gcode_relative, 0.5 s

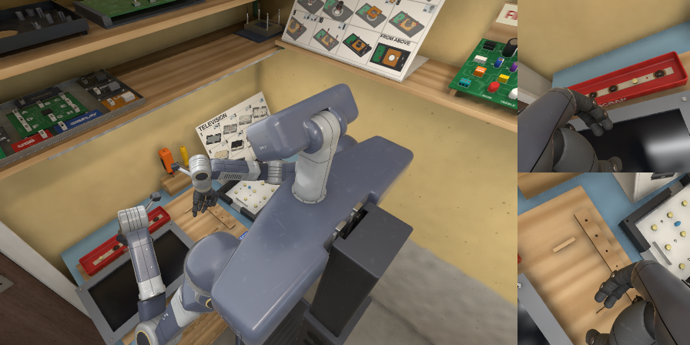R 460 39 958, -11 53 -84, 36 -77 -53, 34, tips 15 22 124, 23 71 126, 6 71 126, -10 40 66, -22 39 59. L 484 245 978, -11 -16 -98, -94 -30 16, 34, tips 15 -22 125, 23 -71 126, 6 -71 125, -10 -40 66, -22 -40 59. Base. Camera -152 334 1828, 49 -50 -72, -72 -70 -1

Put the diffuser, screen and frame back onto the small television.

T1 G91 G1 X-7.9 Y65.3 Z-27.8 A5.7 B8.3 C-18.3 S33.6
T2 G91 G1 X-18.2 Y147.9 Z-17.0 A-8.1 B17.7 C38.1 S33.9
